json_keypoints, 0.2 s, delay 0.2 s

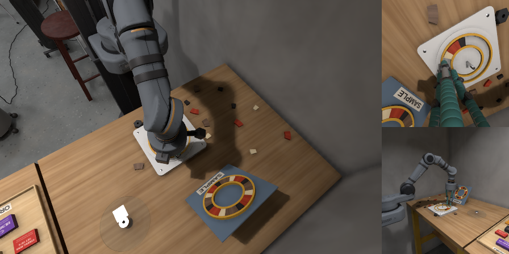R 569 -71 54, -8 5 -100, -96 -26 6, 26. Base. Camera 785 -159 681, -37 28 -89, 57 82 2
{"arm": {"points": [578.6, -76.8, 173.6, 591.4, -65.2, 52.6, 546.9, -77.0, 55.6]}, "base": [0.0, 0.0, 0.000]}

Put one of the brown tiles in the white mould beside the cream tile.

{"arm": {"points": [568.5, -86.6, 167.8, 578.2, -78.5, 46.6, 536.9, -83.1, 50.2]}, "base": [0.0, -0.2, 0.000]}
